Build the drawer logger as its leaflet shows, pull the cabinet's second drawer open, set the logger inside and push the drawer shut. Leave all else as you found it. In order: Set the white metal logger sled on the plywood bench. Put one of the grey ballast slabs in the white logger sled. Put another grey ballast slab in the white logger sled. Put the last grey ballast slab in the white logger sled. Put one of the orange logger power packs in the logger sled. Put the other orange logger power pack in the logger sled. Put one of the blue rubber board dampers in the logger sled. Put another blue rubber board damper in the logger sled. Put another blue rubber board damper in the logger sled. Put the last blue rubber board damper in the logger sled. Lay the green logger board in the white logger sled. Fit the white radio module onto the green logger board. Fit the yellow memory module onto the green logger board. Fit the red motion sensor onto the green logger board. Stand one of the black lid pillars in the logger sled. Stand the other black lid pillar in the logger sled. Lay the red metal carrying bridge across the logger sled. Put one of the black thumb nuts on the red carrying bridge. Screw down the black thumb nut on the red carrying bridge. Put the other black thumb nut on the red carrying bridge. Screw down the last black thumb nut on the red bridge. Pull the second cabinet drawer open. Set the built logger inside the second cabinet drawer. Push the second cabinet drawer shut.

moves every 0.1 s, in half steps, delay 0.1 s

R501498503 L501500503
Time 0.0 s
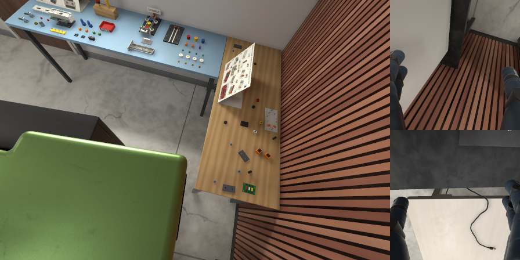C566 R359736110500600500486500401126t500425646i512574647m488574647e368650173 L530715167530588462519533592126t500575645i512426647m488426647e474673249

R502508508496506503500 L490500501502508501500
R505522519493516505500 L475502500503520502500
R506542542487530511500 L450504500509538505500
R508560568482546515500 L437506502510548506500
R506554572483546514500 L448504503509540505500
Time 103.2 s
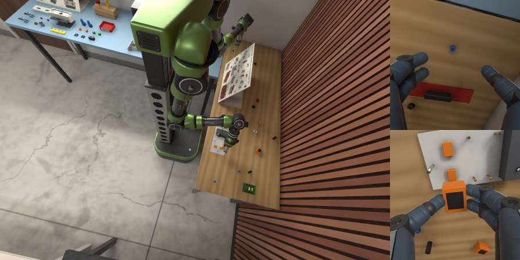C566 R579747333502600501528499596024t500479644i512520646m488520646e498705355 L624742574500600500511500599072t500545645i512456647m488456647e565697492

R489500498499496504500
hold
hold
hold
R498514500504502499500
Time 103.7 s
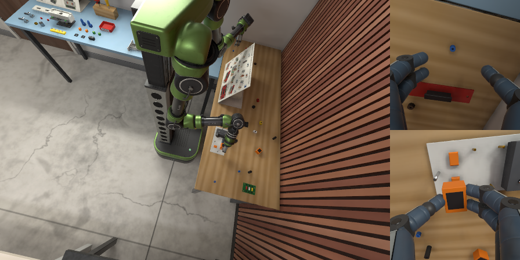C566 R578748332500600500526500596024t500479644i512520646m488520646e497705355 L624742574500600500511500599072t500545645i512456647m488456647e565697492

R498528500508502498500t500519493i500481493m500481493
R498540500
R498542498503500497500
R498538498
R498534498
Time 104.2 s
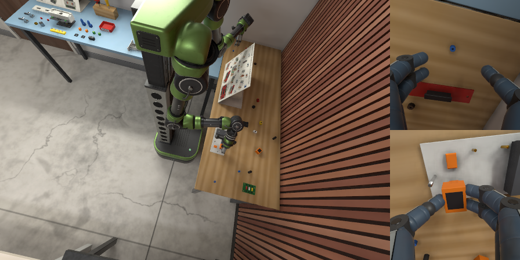C566 R578754333501600503527496596024t500479644i512520646m488520646e496705355 L624742574500600500511500599072t500545645i512456647m488456647e565697492

R498526498
R498522498
R498518498
R498516498
R498518498
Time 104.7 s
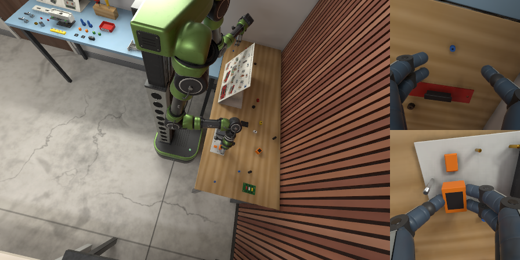C566 R578759333502600503527496596024t500479644i512520646m488520646e496705355 L624742574500600500511500599072t500545645i512456647m488456647e565697492

R498520498
R498522498
R498522498
hold
Rt500522491i500483494m500482494
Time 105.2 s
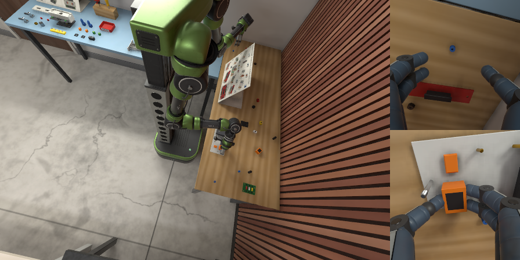C566 R578760333502600503527497596024t500479644i512520645m488520646e496705355 L624742574500600500511500599072t500545645i512456647m488456647e565697492

hold
hold
R498520498
R498524498
hold
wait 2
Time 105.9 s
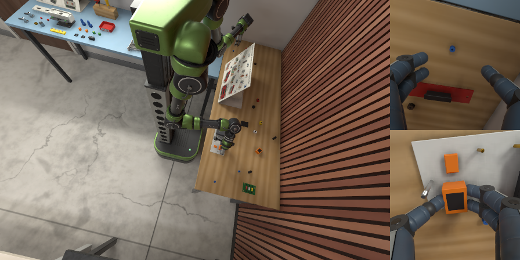C566 R578760333502600503527497596024t500480643i512521645m488521646e496705355 L623742574500600500511500599072t500545645i512456647m488456647e565697492

R498518498
R498512498
R498508498
R498504498t500516494i500487496m500486496
Rt500505498i500495499m500495499
Rt500499500i500501500m500501500
Rt500498500i500502500m500502500
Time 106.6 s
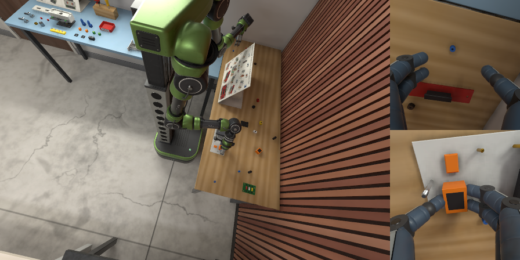C566 R578760333502600503527496596025t500479643i512521645m488521646e496705355 L624742574500600500511500599072t500545645i512456647m488456647e565697492

R498504498t500498500
Rt500499500
R498498498
R498488498
R498476498
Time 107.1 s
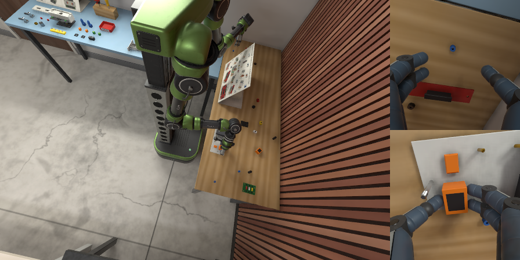C566 R578761333502600503527496596029t500477643i512523646m488523646e496705355 L624742574500600500511500599072t500545645i512456647m488456647e565697492

R496458499
R496446499
R498444498i500501500m500501500
R498450500t500498501m500502500
R498466500t500497502i500502501
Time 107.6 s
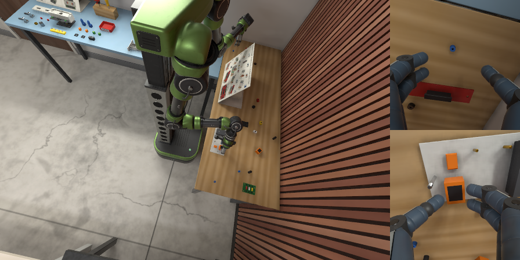C566 R578752333502600503527496596030t500477643i512524646m488524646e497705355 L624742574500600500511500599072t500545645i512456647m488456647e565697492

Rt500497502i500502501
R498494498t500498501m500501500
Rt500499500
Rt500499500i500501500
hold
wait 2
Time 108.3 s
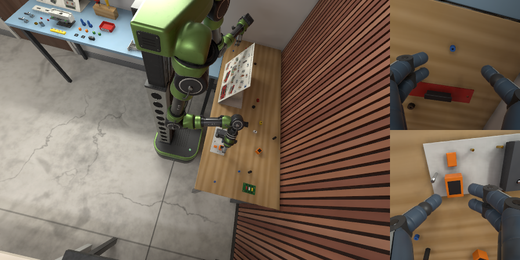C566 R578749333502600503527496596036t500473645i512526647m488526646e497705355 L624742574500600500511500599072t500545645i512456647m488456647e565697492

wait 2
R518500498500492500500t500493500i500507500m500507500
R543500499500484500500
R577500497500470500500
R605502495498458500500m500503500
R631500491498448500500
R645496490498442500500
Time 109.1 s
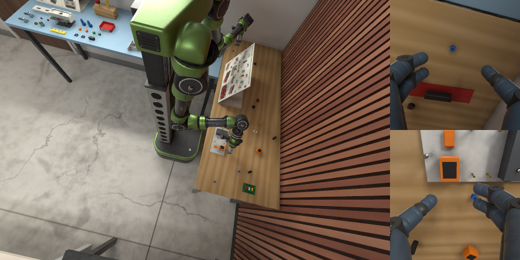C566 R591749332500600503510497599049t500466645i512533647m488532646e510707354 L624742574500600500511500599072t500545645i512456647m488456647e565697492

R652494491498440498500
R654492492498438498500
R656492490497438497500
R657492489497438497500
R647496490497442497500
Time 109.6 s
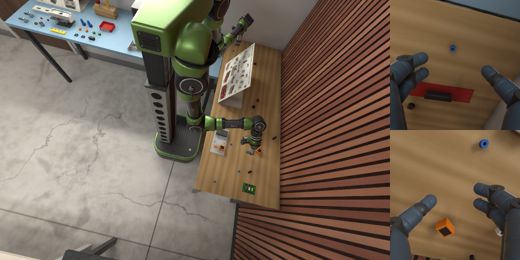C566 R619748331499600502473498596050t500466645i512533647m488533646e529705352 L624742574500600500511500599072t500545645i512456647m488456647e565697492

R634500493499448496500
R599508494499460496500
R567516495499472496500
R534516496500484498500
hold
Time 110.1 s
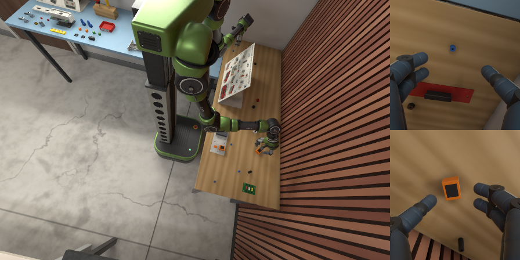C566 R644749330499600500443499582050t500466645i512533647m488533646e548700351 L624742574500600500511500599072t500545645i512456647m488456647e565697492

hold
R500500498
hold
hold
R496516499500498498500
R493534497
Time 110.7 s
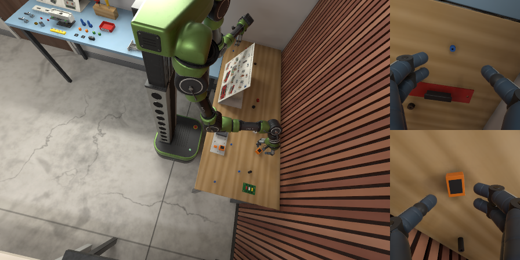C566 R646751330500600500440500580050t500466645i512533647m488533646e549699351 L624742574500600500511500599072t500545645i512456647m488456647e564697492

R491546498500496498500
R491544498
R494540499
R496534499
R496524499
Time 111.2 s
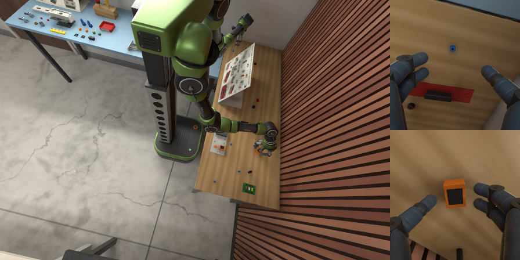C566 R645760330500600500438500579050t500466645i512533647m488533646e548700351 L624742574500600500511500599072t500545645i512456647m488456647e564697492

hold
R498504498
Rt500504500i500496500m500496500
Rt500505500i500495500
Rt500505500i500495500m500495500
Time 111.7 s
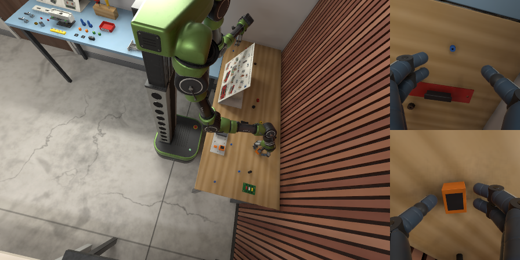C566 R645761330500600500438500579044t500469645i512531647m488530646e548700351 L624742574500600500511500599072t500545645i512456647m488456647e565697492

Rt500505500i500495500m500496500
Rt500505500i500495500m500496500
Rt500505500i500495500m500496500
Rt500505500i500495500m500496500
Rt500505500i500495500m500496500
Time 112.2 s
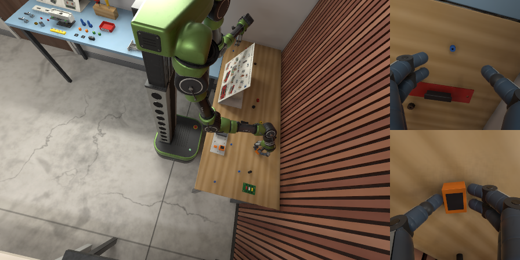C566 R645761330501600500438500579031t500476645i512523647m488525646e548700351 L624742574500600500511500599072t500545645i512456647m488456647e565697492

Rt500505500i500495500m500496500
Rt500499500i500500499m500496500
Rt500504499i500496499m500498500
Rt500514495i500489497m500491498
Rt500523491i500483495m500485495
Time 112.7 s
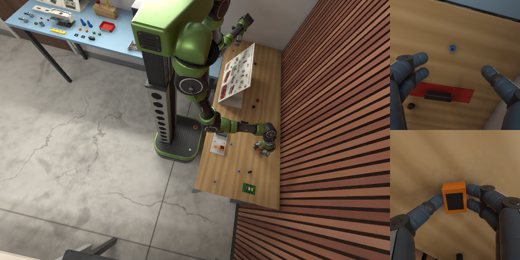C566 R645761330501600500438500579027t500478646i512522646m488522647e548700351 L624742574500600500511500599072t500545645i512456647m488456647e564697492

Rt500524489i500481493m500482493
Ri500480492m500481493
hold
hold
R498488500
R498476500
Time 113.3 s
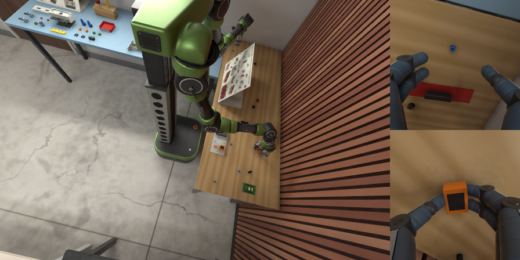C566 R645761330500600500438500579024t500481644i512521646m488522646e548700351 L624742574500600500511500599072t500545645i512456647m488456647e565697492

R498464500
R500460498
R498468498
hold
hold
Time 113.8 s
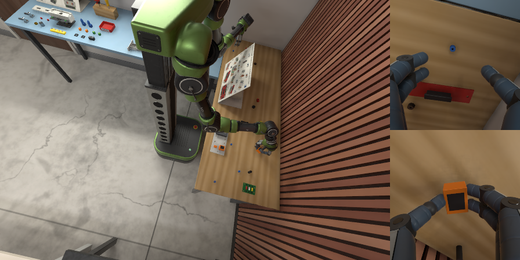C566 R645756330501600500438501579024t500481644i512521646m488522646e547700351 L624742574500600500511500599072t500545645i512456647m488456647e564697492

R498496498
hold
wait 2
R479496499500506500500
R455494502500514500500
R421492503500526500500
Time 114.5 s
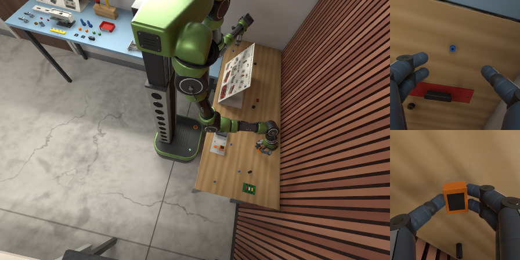C566 R644754330500600500440500580024t500481644i512521646m488522646e545701351 L624742574500600500511500599072t500545645i512456647m488456647e564697492

R395490507500536500500
R373486508500544500500
R361484511502548500500
R351482511500552500500
R347484512500552502500
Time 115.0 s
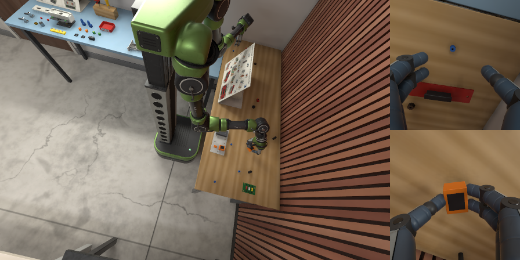C566 R622752331501600500462500593024t500481644i512521646m488522646e526706353 L624742574500600500511500599072t500545645i512456647m488456647e564697492

R347484512500554502500
R347484512500554502500
R346484510500554502500
R346484510500552502500
R356484508500550502500
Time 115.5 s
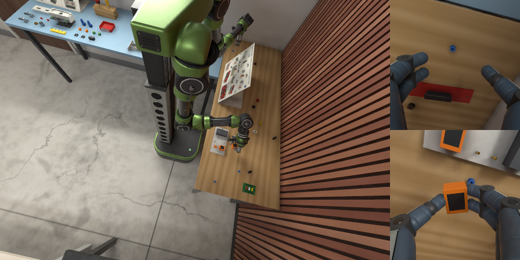C566 R591749334501600500499500600024t500481644i512521646m488522646e503706354 L624742574500600500511500599072t500545645i512456647m488456647e565697492

R369488509500544502500
R395494507502536502500t500521491i500479492m500480492
R423502505502526502500
R453504502500516502500
hold
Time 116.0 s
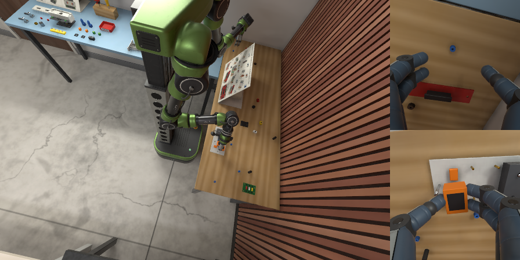C566 R569747335501600500525500597024t500481644i512521646m488522646e487703354 L624742574500600500511500599072t500545645i512456647m488456647e565697492

hold
hold
hold
R496514499506502499500
R494530499510502498500
